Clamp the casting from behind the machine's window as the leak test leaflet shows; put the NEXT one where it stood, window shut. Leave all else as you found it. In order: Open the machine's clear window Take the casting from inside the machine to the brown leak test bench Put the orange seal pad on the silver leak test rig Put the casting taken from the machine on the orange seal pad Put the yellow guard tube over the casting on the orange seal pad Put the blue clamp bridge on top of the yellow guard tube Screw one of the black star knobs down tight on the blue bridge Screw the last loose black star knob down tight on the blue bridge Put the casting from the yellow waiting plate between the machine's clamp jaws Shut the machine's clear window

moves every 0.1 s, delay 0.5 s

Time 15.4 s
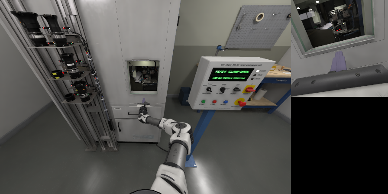C535 R496639442503490599600500497000e544604320 E500535

R499502522
R499500517
R500499512
R500496506
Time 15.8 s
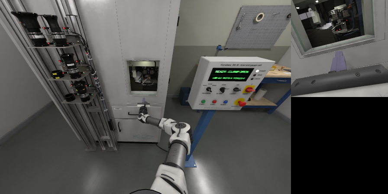C535 R496639443503490599600500497000e543604321 E500534

R500493502
R500493500
R501495500500500500500
R501495498
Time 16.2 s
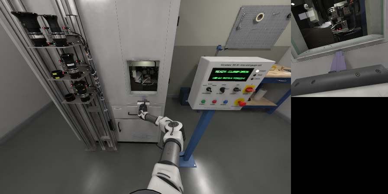C535 R495639452502490599600500498000e536606324 E500534

R501495496
R500495490
R500495485
R500494481
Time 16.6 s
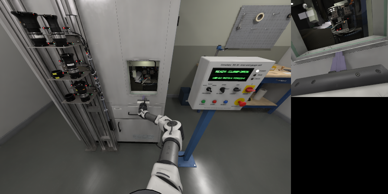C535 R495638454502490600600500498000e535605325 E500534

R500494479e516494493
R500493478
R500493480
R500493487
